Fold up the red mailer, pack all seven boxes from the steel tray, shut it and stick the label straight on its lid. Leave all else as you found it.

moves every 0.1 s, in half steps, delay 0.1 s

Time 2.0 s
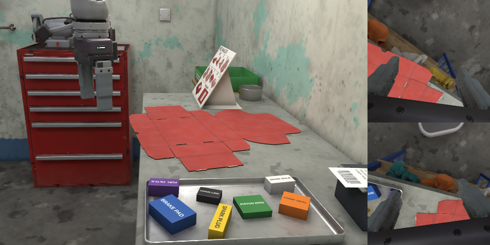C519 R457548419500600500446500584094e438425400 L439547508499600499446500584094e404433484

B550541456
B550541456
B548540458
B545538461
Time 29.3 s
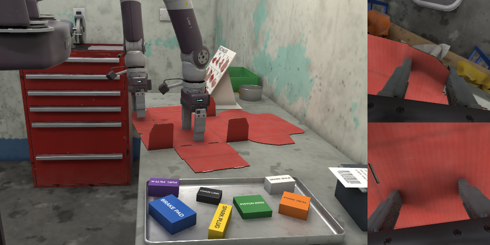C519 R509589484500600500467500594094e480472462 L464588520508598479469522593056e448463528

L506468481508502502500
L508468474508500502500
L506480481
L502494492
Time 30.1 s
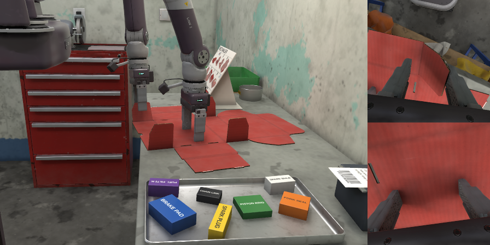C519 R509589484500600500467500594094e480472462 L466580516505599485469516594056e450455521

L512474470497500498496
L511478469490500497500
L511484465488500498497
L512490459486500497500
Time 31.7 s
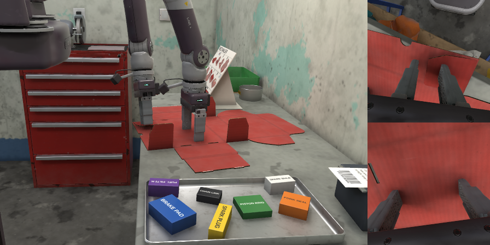C519 R509589484500600500467500594094e480472462 L473586495509596475470527591035e451463509

L499482502497500501497
L496462511500500500500
L492450530508500502497
L486452545518500505500
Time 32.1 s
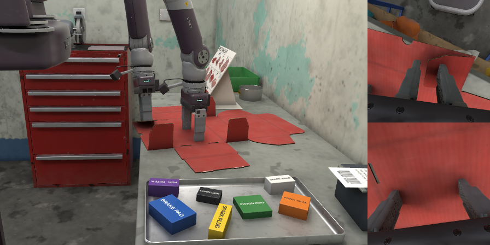C519 R509589484500600500467500594094e480472462 L473582497509596475470526592029e451459510

L480480564526500508504
L471510571527500509500
L444522535521500507500
L418524490515500506500
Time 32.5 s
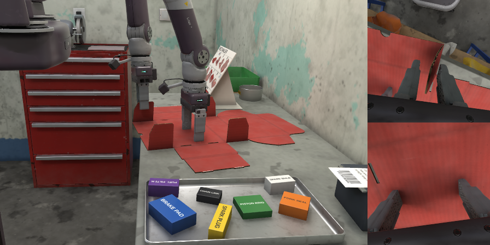C519 R509589484500600500467500594094e480472462 L468577509504599490469510595030e453452513

L428530477511500504500
L456534484510500503500
L481524494
hold
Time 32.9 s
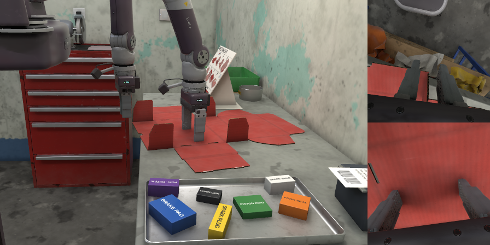C519 R509589484500600500467500594094e480472462 L455584506500600500469501595030e445457507

hold
L500498500500500500497
L500498500500500500496
hold
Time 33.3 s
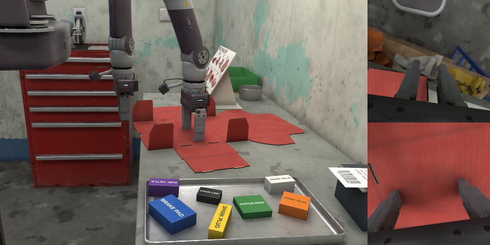C519 R509589484500600500467500594094e480472462 L454585506500600500469500595029e445458506

L500500500500500500497
hold
L498500499500500500497
hold
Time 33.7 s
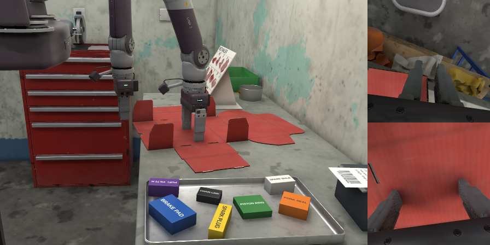C519 R509589484500600500467500594094e480472462 L454585506500600500469500595023e445458506

L500498500500500500497
hold
L500500500500500500497
hold
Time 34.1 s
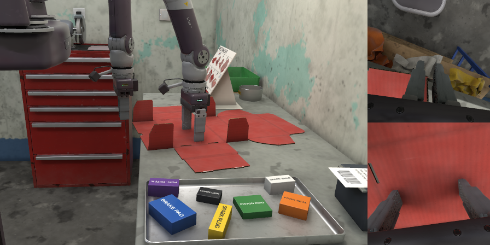C519 R509589484500600500467500594094e480472462 L454585506500600500469500595017e445458506

L500500500500500500497
hold
L500500500500500500497
hold
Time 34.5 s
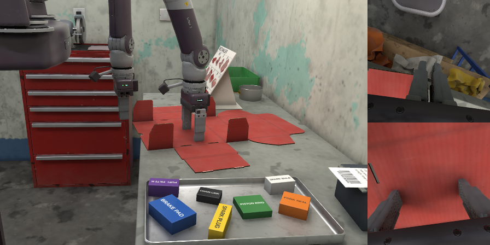C519 R509589484500600500467500594094e480472462 L454585506500600500469500595011e445458506

L500498500500500500497
hold
hold
hold
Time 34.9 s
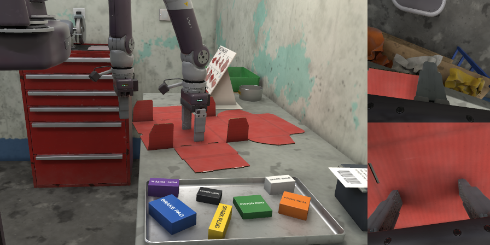C519 R509589484500600500467500594094e480472462 L454585506500600500469500595000e445458506

hold
hold
L500500500
L500502500
hold
L501500498
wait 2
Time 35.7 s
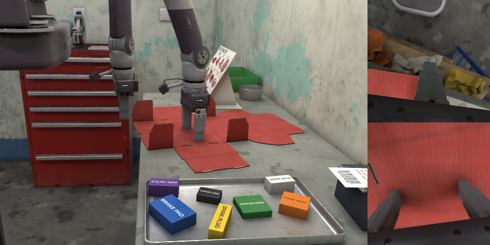C519 R509589484500600500467500594094e480472462 L454585506500600500469500595000e445459506

hold
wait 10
Le503500499
Le516498500
Le533496498
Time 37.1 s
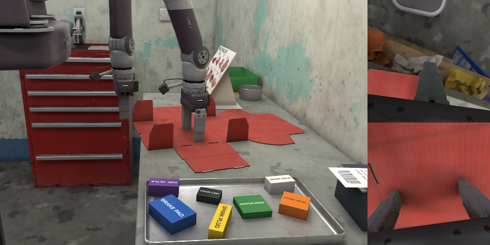C519 R509589484500600500467500594094e480472462 L454585506500600500469500595000e445459506

Le495500501
Le495500501
Le496500500
L503498499e499498502
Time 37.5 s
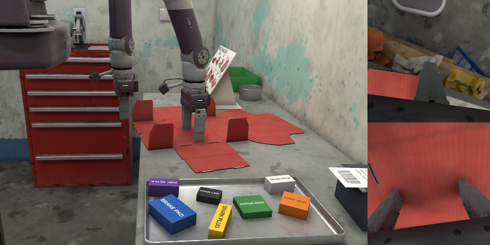C519 R509589484500600500467500594094e480472462 L454585506500600500469500595000e445459506

L515490506
L527480513500498500500
L530468512
L527458509
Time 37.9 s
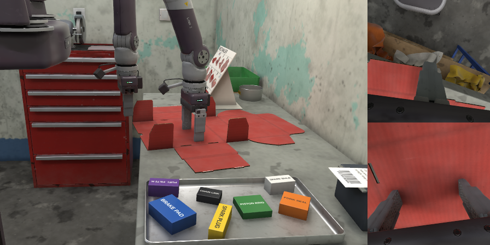C519 R509589484500600500467500594094e480472462 L458582508500600500468500595000e448456507

L536456509
L546460512
L557466517e506474513
L565472519
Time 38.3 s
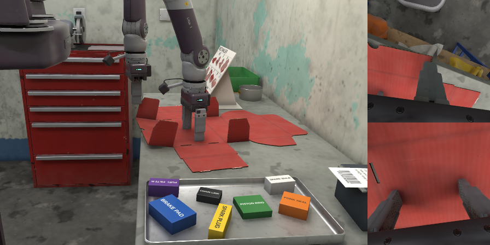C519 R509589484500600500467500594094e480472462 L465573510500600500468500595000e456447509

L575484522
L583500524e477526512
L591516526e464550511
L581528523e471566507
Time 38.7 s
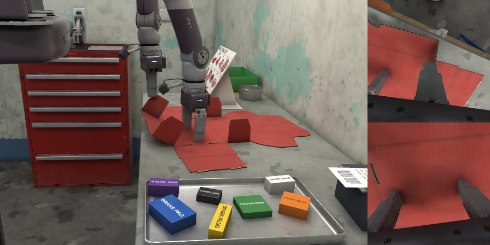C519 R509589484501600501467500594094e481472462 L477568514506600500468502595000e462442513

L586534523e484574507
L591538526e488580509
L595530527e485574510
L599516529e482566511
